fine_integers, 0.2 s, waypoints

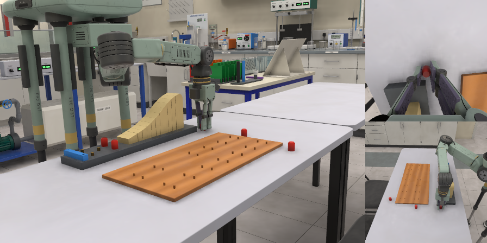R 527 140 773, 0 1 -100, 99 -14 0, 19. Base. Camera 1323 -924 1081, -63 75 -22, 77 64 -4
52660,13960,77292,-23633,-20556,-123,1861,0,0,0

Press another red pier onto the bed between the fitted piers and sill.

52675,13954,77315,-23687,-20600,-46,798,0,-12,1
